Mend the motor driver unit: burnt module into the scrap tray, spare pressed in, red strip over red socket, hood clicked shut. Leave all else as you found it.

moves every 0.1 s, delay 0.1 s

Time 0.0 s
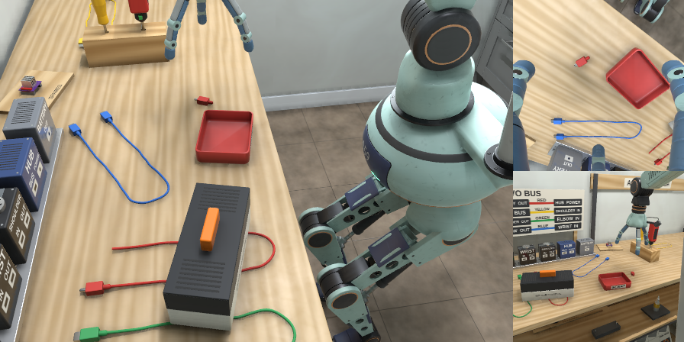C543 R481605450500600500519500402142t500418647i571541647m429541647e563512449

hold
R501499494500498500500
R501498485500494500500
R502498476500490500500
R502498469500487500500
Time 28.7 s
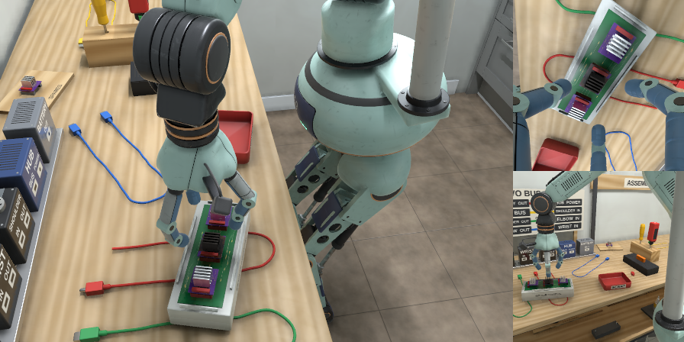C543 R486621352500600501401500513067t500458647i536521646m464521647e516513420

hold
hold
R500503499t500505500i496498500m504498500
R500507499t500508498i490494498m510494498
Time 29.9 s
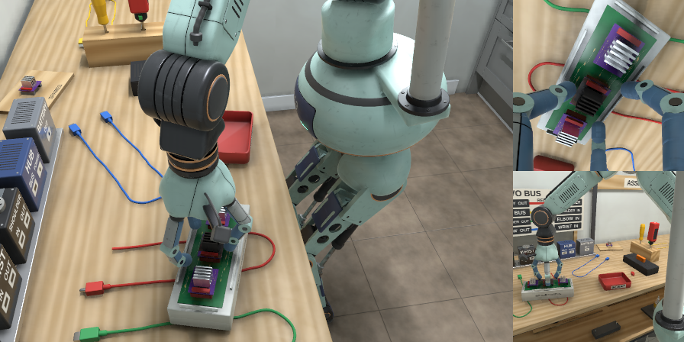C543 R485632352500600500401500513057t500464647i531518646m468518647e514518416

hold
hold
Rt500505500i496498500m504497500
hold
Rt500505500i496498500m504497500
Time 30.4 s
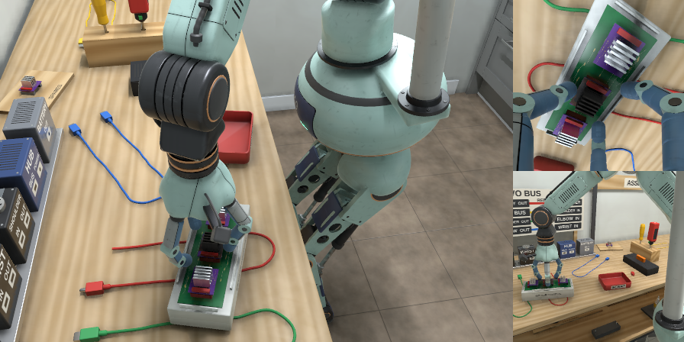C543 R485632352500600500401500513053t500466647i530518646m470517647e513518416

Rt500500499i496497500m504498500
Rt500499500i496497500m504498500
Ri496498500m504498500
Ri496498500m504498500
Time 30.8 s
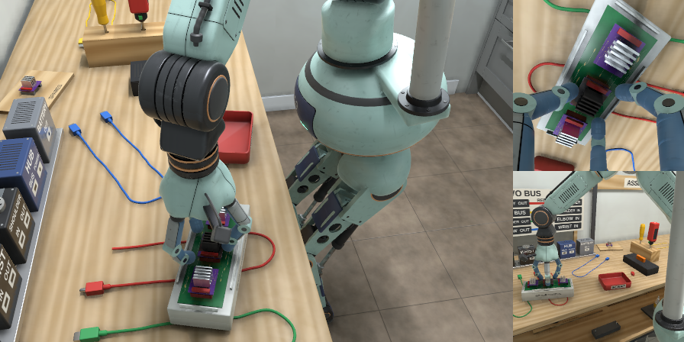C543 R485632352500600500401500513045t500466647i525514646m475514647e514518416

Ri496498500m504498500
Ri496498500m504498500
Ri496498500m504498500
Ri496498500m504498500
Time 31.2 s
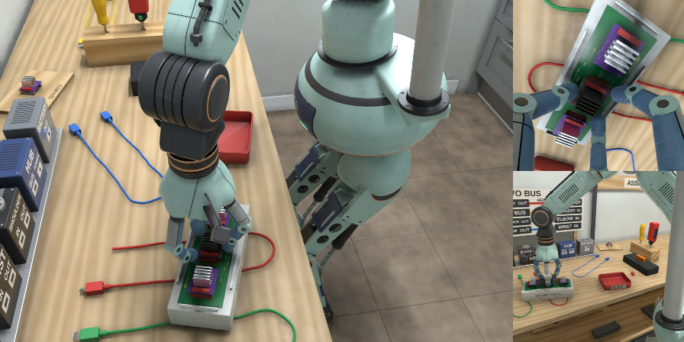C543 R485632352500600500401500513039t500466647i521512646m479512647e513518416

Ri496497500m504498500
Ri496497500m504497500
Ri496497500m505497500
Ri495497500m505497500
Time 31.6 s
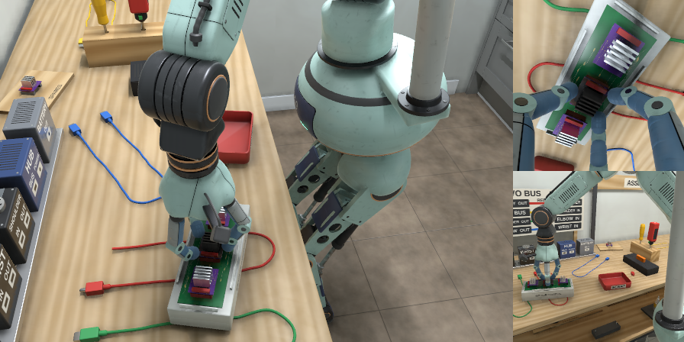C543 R485632352500600500401500513033t500466647i517510647m483510647e513518416

Ri495497500m505497500
Ri495496499m506496499
Ri494496499m506496499
Ri494496499m506495499
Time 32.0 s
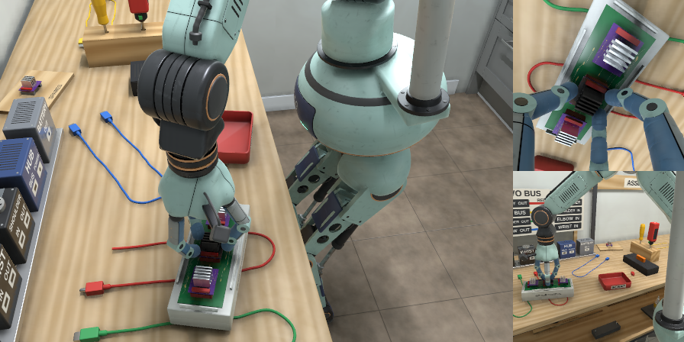C543 R485631352500600500401500513028t500466647i514509647m487509648e513517416

Ri494496499m506495499
Ri494495499m506495499
Ri494495499m507495499
Ri493495498m507495498
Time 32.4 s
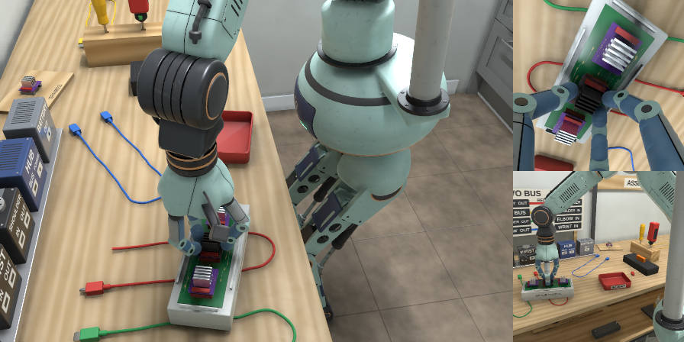C543 R485631352499600500401499513023t500466647i510507648m490507648e514517416

Rt500508498i490493494m510492494
Rt500520493i476485482m524484482
Rt500530486i467478468m534478467
Rt500531485i465477465m535477464
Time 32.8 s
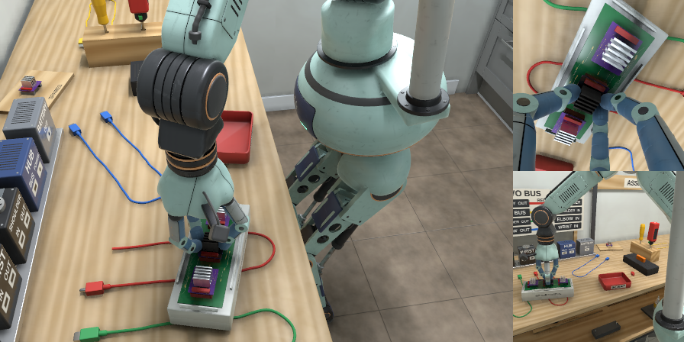C543 R485631352499600500401499513016t500470646i506507647m494507647e513517416

hold
Rt500529486
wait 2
R501500499
hold
R501498499
R501497499
R501495499
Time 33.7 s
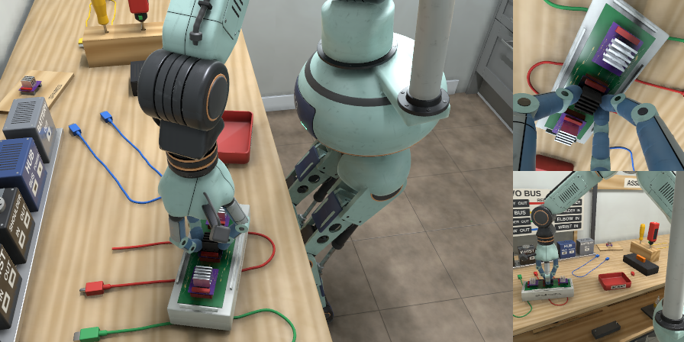C543 R485631352499600500401499513015t500471645i505507647m495507647e514517416

R501493499
R501492499
R501492500
R500494500
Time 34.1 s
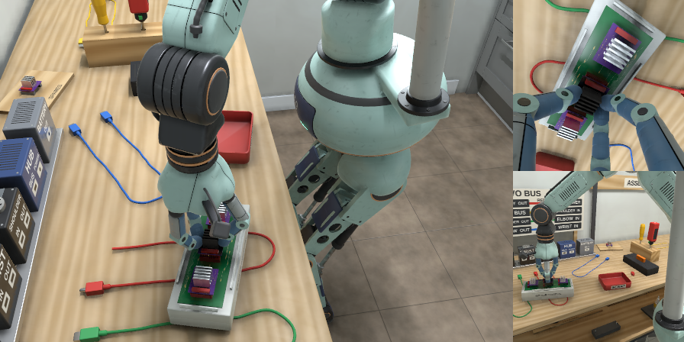C543 R485629352499600500401499513015t500471645i505507647m495507647e514517417

R500496500
R500495500
R500495500
R499495500
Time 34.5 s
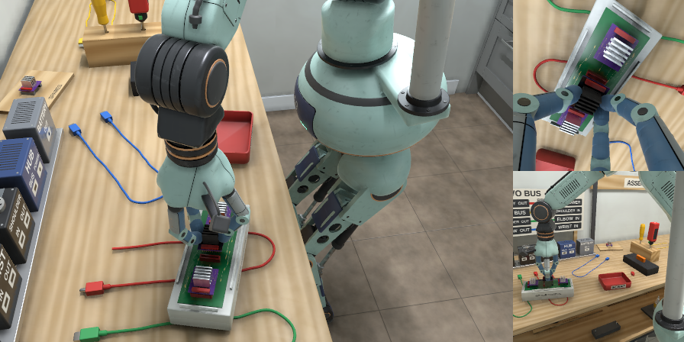C543 R485627352500600500401500513015t500471645i505507647m495507647e514516418

R500496500
R500497500
R500498500
hold
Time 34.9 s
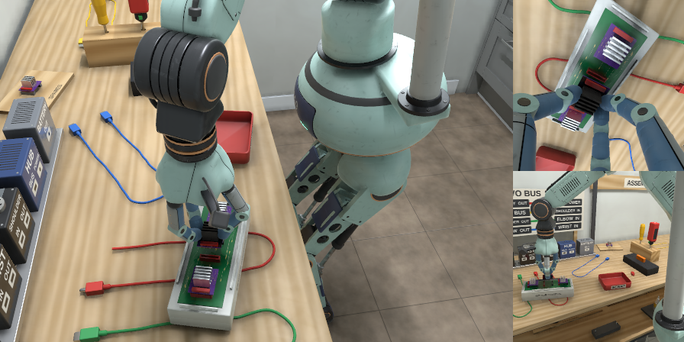C543 R485625352500600500401500513015t500471645i505507647m495507647e515515418

hold
hold
R500490500
R500482502
R500482513
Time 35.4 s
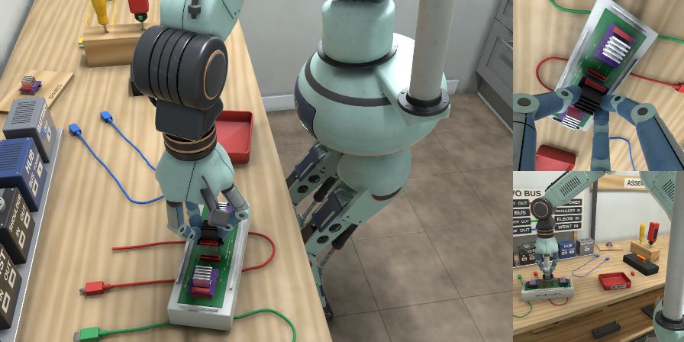C543 R485623352500600500401500513015t500471645i505507647m495507647e515514419

R500487526
R500494535500499500500
R501500539
R501503540
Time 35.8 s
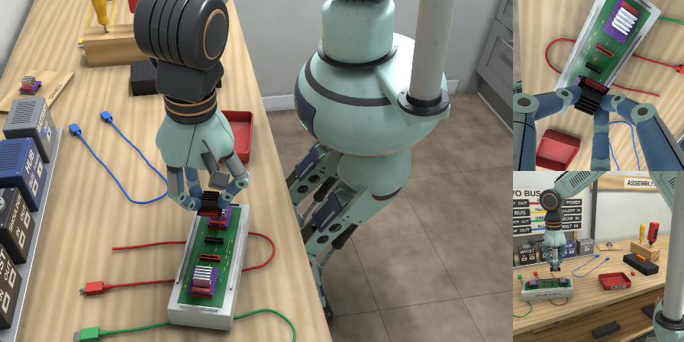C543 R485618362500600500401500512015t500471645i505507647m495507647e517508427

R501504539501499500500
R502504538
R503504538500499499500
R503503539500499499500
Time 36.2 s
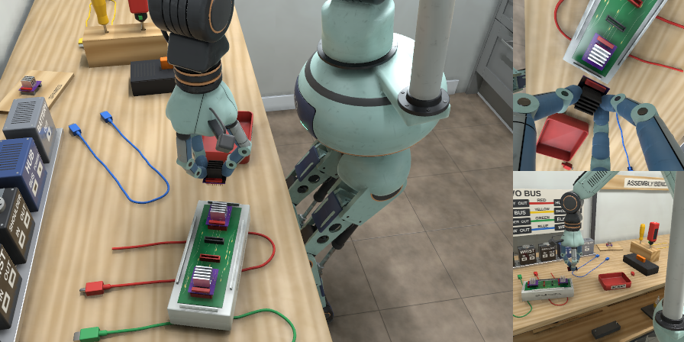C543 R486620379499600500401499511015t500471645i505507647m495507647e519502437

R503502540501499500500
R502502539501499500500
R502503539501499500500
R502504539501499500500
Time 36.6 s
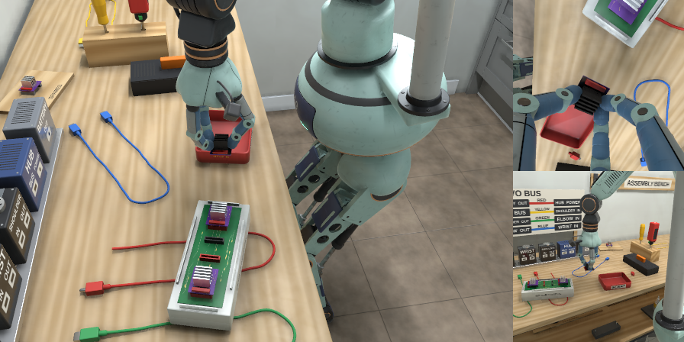C543 R487621396500600500400500509015t500471645i505507647m495507647e521497447

R502504540500499500500
R501504539500499500500
R500506539501499500500
R500513534501499500500
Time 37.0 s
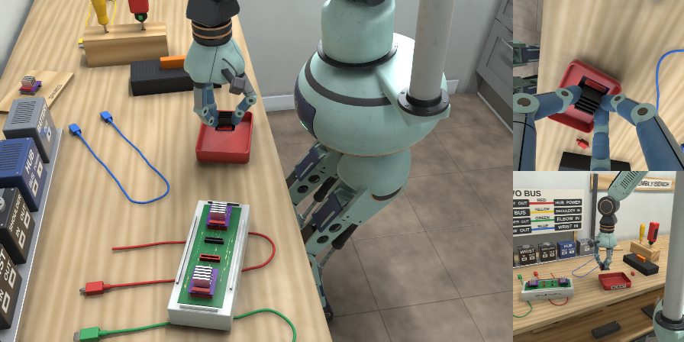C543 R488623413500600499400500507015t500471645i505507647m495507647e525494456

R500521528
R500526517
R501528507
R501525501
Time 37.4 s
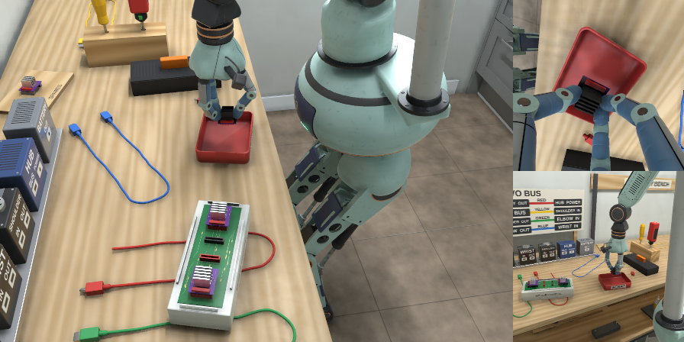C543 R488631425500600500400500507015t500471645i505507647m495507647e521494457

R500519500
R499513500
R499508500
R500506500
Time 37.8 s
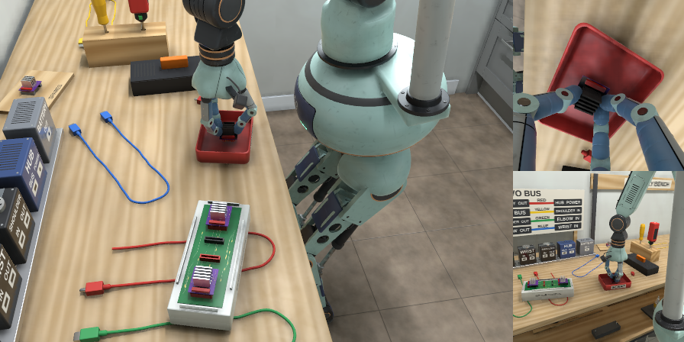C543 R488640426500600500400500507015t500471645i505507647m495507647e514498451

R500504500
R500502500
hold
R500500500
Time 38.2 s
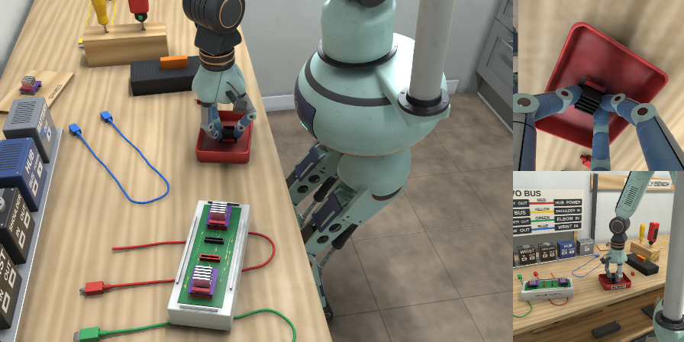C543 R488642426500600500400500507015t500471645i505507647m495507647e513499450

hold
Ri467477466m533477466
Rt500521491i478483478m523483478
Rt500507498i502497494m498497494
Rt500497501i521508499m479508499
Rt500495501i524510500m475510500
Rt500495501i526510502m474510502
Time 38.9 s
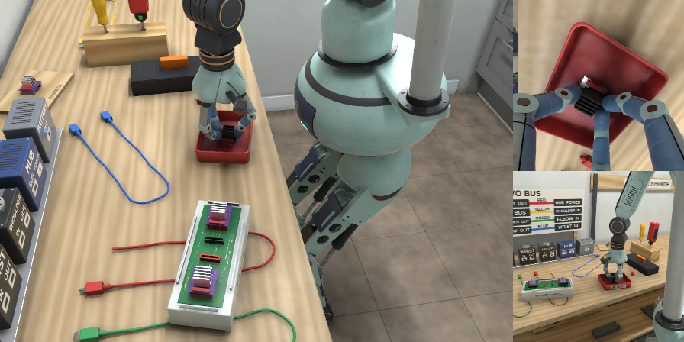C543 R488642426500600500400500507027t500470646i513511645m487511645e513499450

Rt500497501i513505501m487505501
Rt500500501i503501501m497501501
Rm502499500
Ri497499500m503499500
hold
